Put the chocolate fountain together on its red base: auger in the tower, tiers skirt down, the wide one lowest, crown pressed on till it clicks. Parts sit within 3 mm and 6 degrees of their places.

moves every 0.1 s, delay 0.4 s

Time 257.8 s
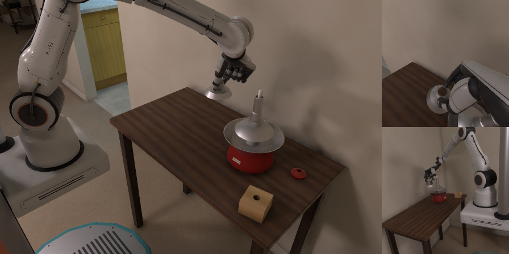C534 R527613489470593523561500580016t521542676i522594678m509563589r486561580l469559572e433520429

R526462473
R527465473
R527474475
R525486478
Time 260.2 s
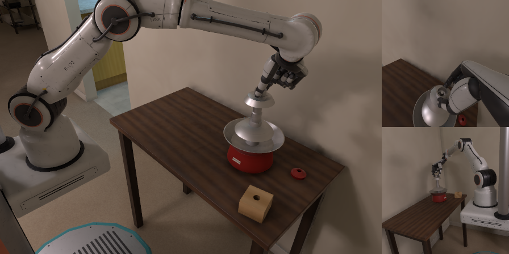C534 R557606461470593523560500580018t523541676i522595678m509564589r485561579l469560572e457538420

R498500499501500500500
R498503497503500500500
R498507497503500499500
R498511499
R498514501t500511498i501488497
R499518501
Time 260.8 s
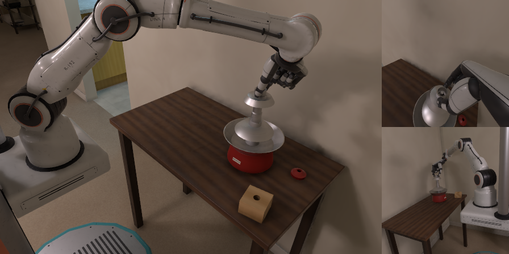C534 R557606461470593523560500580018t523541676i522595678m509564589r485561579l469559572e457538420

R498520500
R498521500500500500500
R498519500
R499514500
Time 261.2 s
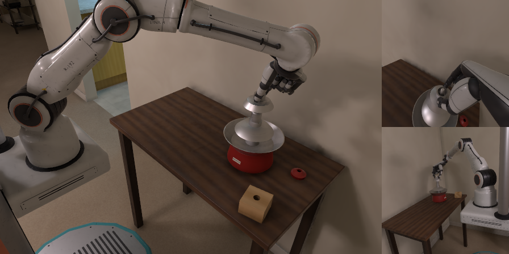C534 R557612461470592525560497580018t522541676i521595678m509564589r485561579l469559572e458539419

R499507499
hold
hold
hold
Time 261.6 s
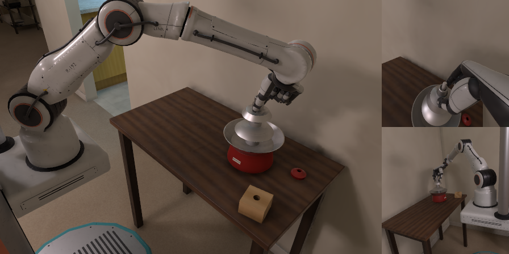C534 R557621461470592525560498580018t522540677i521594678m509564588r485561579l469559572e459540419

Rt500510498i501492499
Rt499496501i500507502m500499503r500500501l500500501
Rt500479503i499531503m500497505r500499502l501499502
Rt498457501i498537501m500498512r500497508l502497504
Rt500455499i501538497m499502511r500499508l502496507
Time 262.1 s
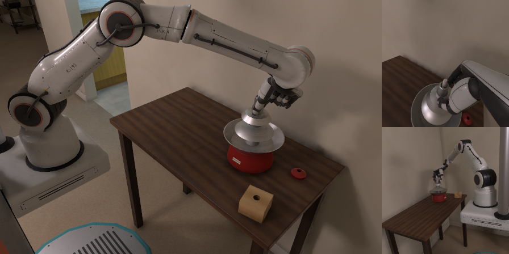C534 R557622461470592526560497580018t522540677i521594678m509564588r485561579l469559572e460541419

Rt501470497i502522496m500500509r500499506l501498506
Rt501485497i502514496m500500506r500500503l500499504
Rt500493498m500499503r500500503l500500502
Ri500506498r500500503l501500503
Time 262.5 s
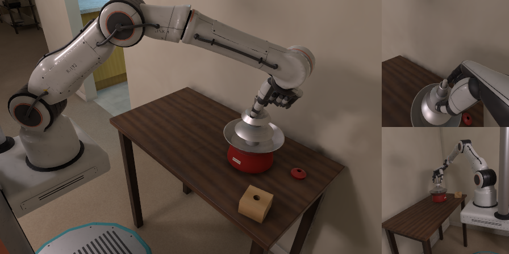C534 R557623461470592525560497580053t521518680i520623681m509561595r486559582l469558574e460541419

R498499500r500500503
Rt500502501i500501500r500498504l501500503
R499494499t500510501i500494500l500500502
R501486497t500516501i500488500
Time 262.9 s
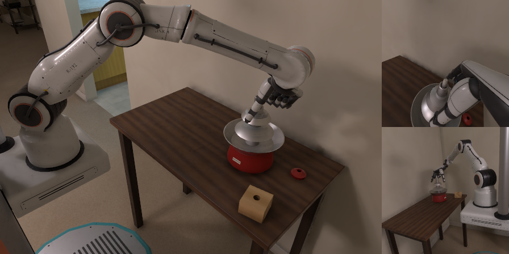C534 R557623461470592525560497580095t522487676i522643678m509562605r486559589l469555581e460541419

R503480496t500512501i500488500
R503479497i500488500
R505489496499501499500i500486500
R510503494498502498500t500502498i500487500
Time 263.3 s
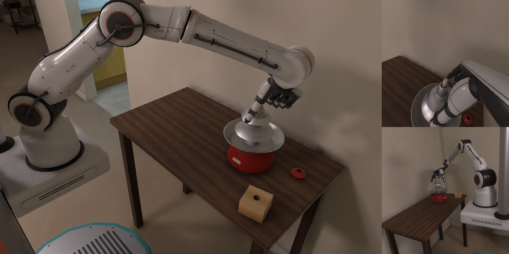C534 R557622461470592526560497580093t521487676i522642678m509562605r486557594l470555584e460541419

R518516491496502496500t500508499i500487498
R526525487494503494500t500510499i500488489
R531529485493505492500t500511500i500494495
R533531484492505492500t500512500i500497493
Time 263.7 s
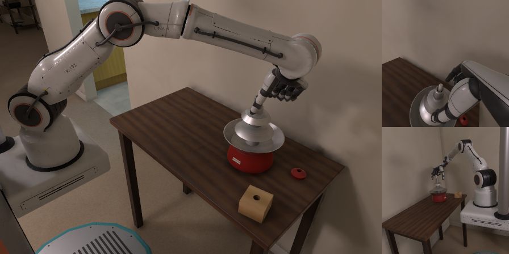C534 R560616458472593525561498579070t521500677i522622678m509562605r486557594l469555584e460542418

R534531484492505491500t500511497
R533532484492505491500t500510490
R531534484492505491500t501506495i500497498r500500499
R529537486493505491500t500507503i501491498m500500497r500501497l501501498
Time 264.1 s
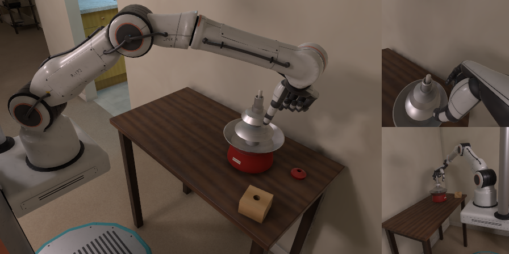C534 R571625453479596519564499577053t522511676i522608670m509562605r486557594l469555584e465547418

R525540489494504492500t500496505i500501500m500500501r500501500l501500500
R521544492494503493500t499500495m500500501r500500501
R515547495496502495500t500504494i500501500m500500501r500500501
R509546497498502496500t500512496i501491498m500500496r500500496l500501497
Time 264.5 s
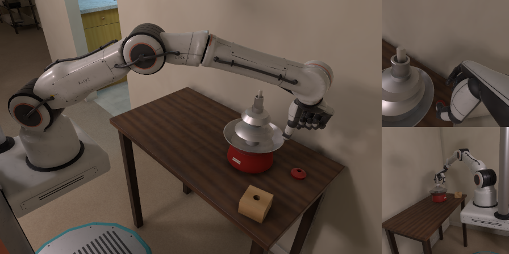C534 R586640446490599509569501572038t522525670i522606667m509562605r486557594l469555584e471558418

R504537498t499500496i499501500m500499500r500499500l500500501
R500524500t499496496i499505501m500500501r500500501l500500501
R499512500
R498505500t500497499
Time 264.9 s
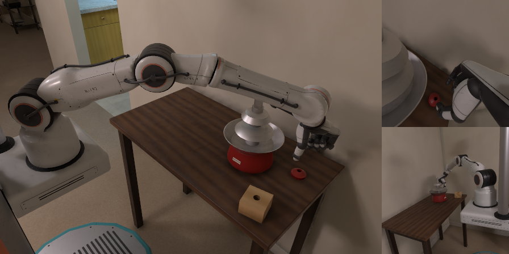C534 R596659442497600502573501569036t522527669i522605666m509562605r486557594l470555584e477571418

hold
hold
R499499500
R499504500499500500500
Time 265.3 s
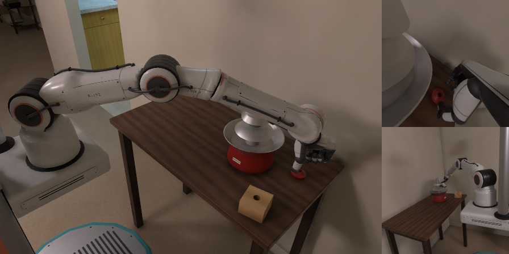C534 R597672441499600501573500568036t521527665i521606666m509562605r486557594l470555585e478577418

R499510501
R499515502499500499500
R499515501
R498512500
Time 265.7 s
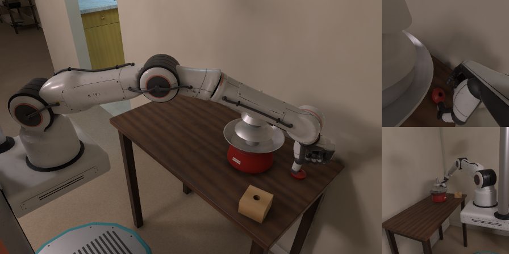C534 R597672441500600501573500568037t521526665i521606666m509562605r486557594l470555585e478576418

R498508500
R499503500
hold
hold
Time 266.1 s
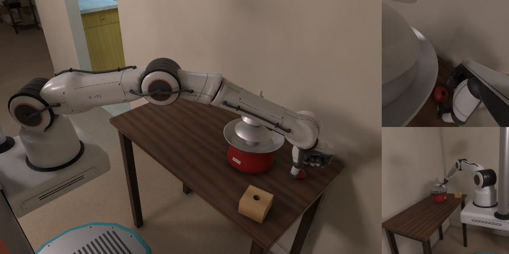C534 R597678441500600499573500568037t521526665i521606666m509562605r486557594l470555585e479579419

R498505500t502505491i502496491
R498509500
R498508500t501504495i500500499
Rt500502501i500498501m500500499r500500498l501500499
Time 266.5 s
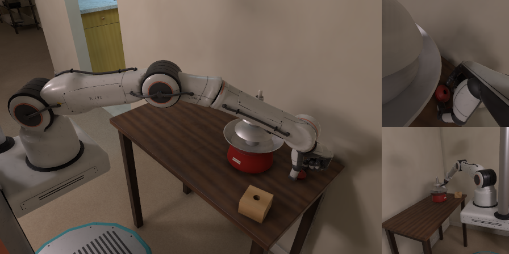C534 R597680441500600499573500568037t522526665i521606666m509562605r486557594l470555585e479581419

Rt500504501i500496501m500500495r500500496l501501496
Rr500500496
R498503500t500505499i500497499m500500495r500500496l501501496
Rt500505498m500500496r500500496l501501497
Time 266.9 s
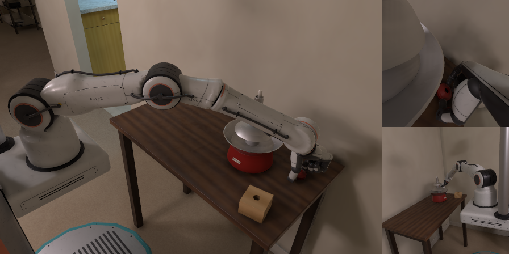C534 R597683441500600499574500568030t523531657i523602658m509562605r486557594l470555585e479582419

Ri500497499m500500496r500501496l501501497
Rm500500496r500501496l500501497
Rm500500496r500501496l500500497
R498500499t501504499m500500496r500501496l500501497
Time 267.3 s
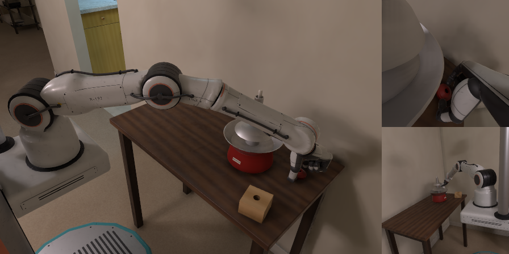C534 R598682441501600500574500568029t523531658i523601659m509562600r486557589l470557580e479582419

R498497500m500500496r499501496l500501497
R498489500
R498478500i501496499m500501497r499502498l500501498
R498464500
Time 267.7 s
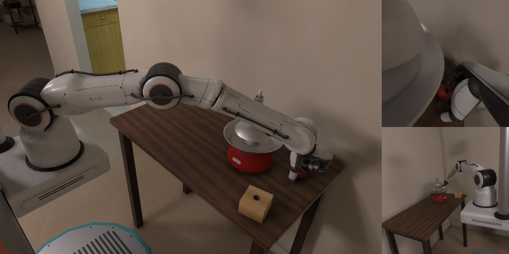C534 R598683441501600500574500568029t522532657i523601658m509562594r486558584l470558576e479582419

R497454501
R494448502
R492448504
R490448506
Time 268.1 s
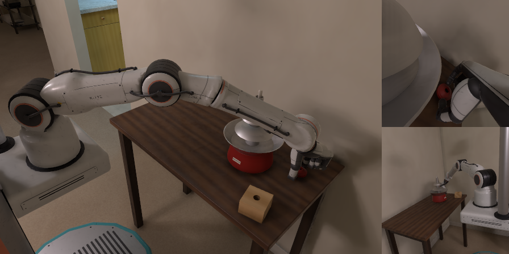C534 R597679441501600500573500568029t523532657i523601659m509563590r486559580l469559573e479579419

R488448506
R485448507
R483448509
R479451511
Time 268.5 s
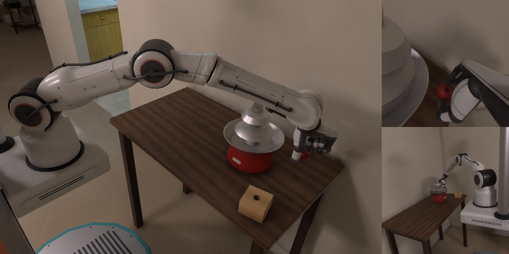C534 R596658442501600500574499568029t523532657i523601659m509563589r485560580l469560572e474565419

R476452511
R474455513
R473457514
R470457515
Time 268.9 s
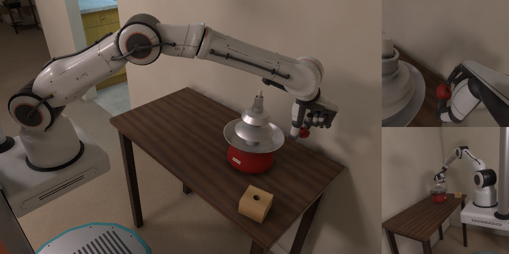C534 R590636445501600500574499568029t523532657i523601659m509563589r485560580l469560572e467550421

R467457515
R465460516
R465464517
R467473516
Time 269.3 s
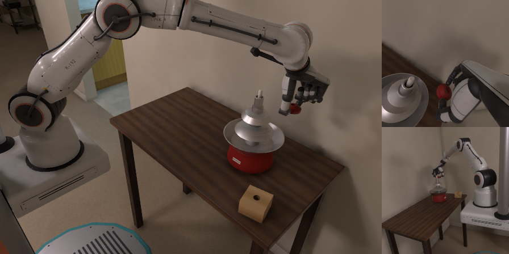C534 R580617451501600499574499568029t523532657i523601659m509563589r485560580l469560572e456536423

R470485515
R478504511
R486518507
R494523503
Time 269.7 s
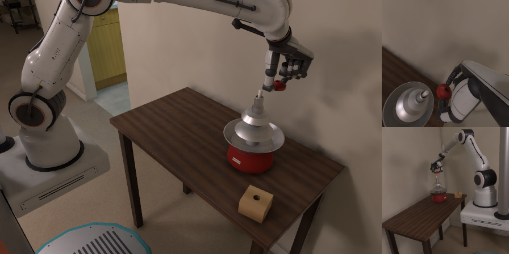C534 R566600458502600499574499568029t523532657i523601659m509563589r485560580l469560572e441524425

R497518500
R499509499
hold
hold
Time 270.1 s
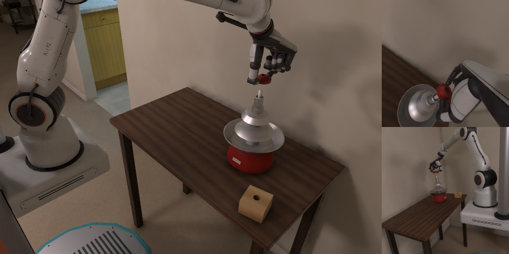C534 R556602463501600499574500568029t523532657i523601659m509563589r485560580l469560572e433520426

hold
R498501498502500499500
R498504495503500498500
R499509495
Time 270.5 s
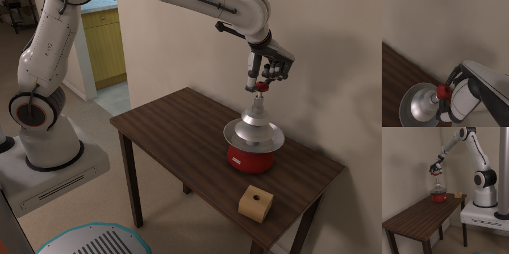C534 R556605463500600499573500568029t523532657i523601659m509563589r485560580l469560572e434520426

R498513499
R499515501
R499513501
R499511500
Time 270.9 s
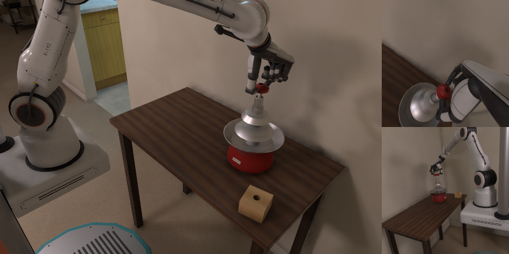C534 R556607461502600502573497568029t523532657i523601659m509563589r485560580l469560572e433520426

R499509499
R499507499
R499505500
R499503500
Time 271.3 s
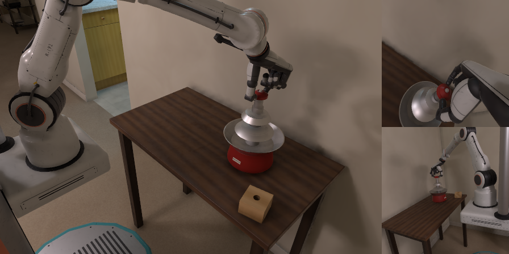C534 R556613462502600502573497568029t523532657i523601659m509563589r485560580l469560572e435520426

hold
hold
hold
R499499500
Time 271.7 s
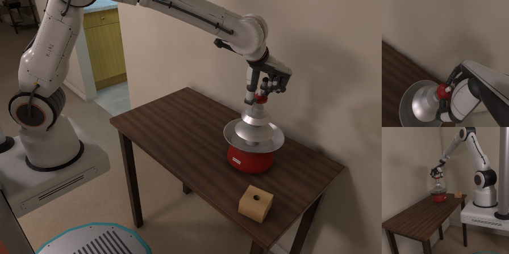C534 R556616462502600502573497568029t523532657i523601659m509563589r485560580l469560572e436521426

hold
hold
hold
R499499500
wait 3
R498501499500499500500t500502500i500497499m500501500
R498501499500498500500t500501500i500499500m500501500
Rt500499501i500501501m500499500
R499498499500499500500t499499502i500501504m500499500
R499491499t499498505i499502505
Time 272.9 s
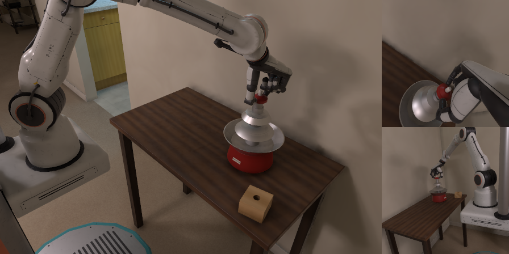C534 R556616462502600502573497568029t523532657i523601659m509563589r485560580l469560572e436521426

R499482499t501498506i499501505
R499470499500501500500t497496510i499506511m500499503r500499502l500499502
R497464499500502500500t499492513i500506513m500499508r500499505l501497504
R490469495t500490511i500505509m500499508r500499505l501497508
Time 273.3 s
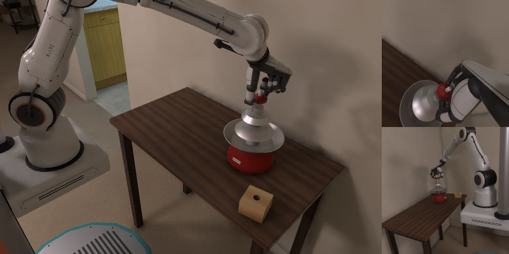C534 R556616462502600502572497570031t523530659i523603661m509563589r485560580l469560572e436521426

R481478490t501493506i500505504m500500509r500498509l500499505
R471487484t501497502m500500508l500500503
R464492480m500500507r500499507l501500502
R462494479500500500500r500500503l501500502
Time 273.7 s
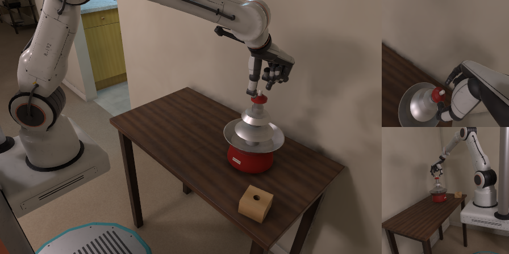C534 R556605461502600502573497568040t521525670i522610674m509562593r486559582l469558574e433519425

R464494480t499499500r500500502l501500502
R473496485i500501500r500500501l500500502
R482498490
R491499496l501499502
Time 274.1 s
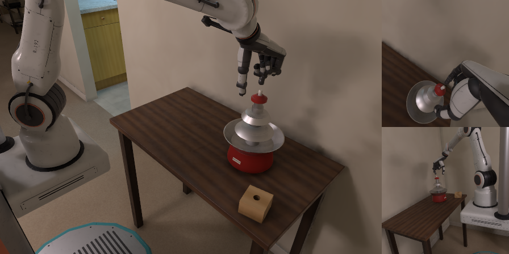C534 R545599455503600502573497568048t522518677i522614678m509561604r486557591l469557580e421514423

hold
hold
hold
hold
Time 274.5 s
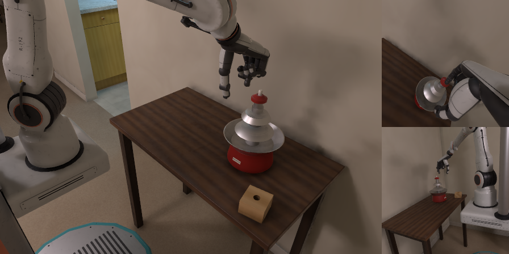C534 R532597448503600502573496568050t521517677i522615678m509561605r486557594l469556583e409511422

hold
R499500499
hold
hold
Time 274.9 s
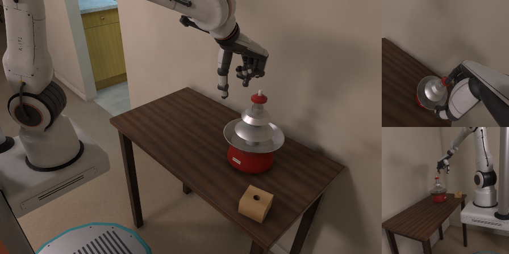C534 R532597448502600502573497568050t521517677i522615678m509561605r486557594l470556584e409511422

hold
hold
R500499500
hold
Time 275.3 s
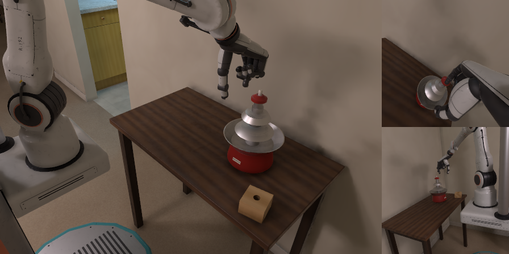C534 R532597448502600502573497568050t521517677i522615678m509561605r486557594l470556584e409511422

hold
hold
hold
hold
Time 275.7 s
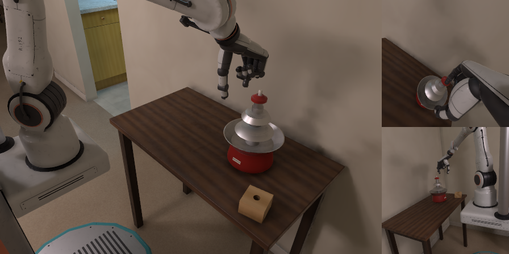C534 R532597448502600502573497568050t521517677i522615678m509561605r486557594l470556584e409511422

done
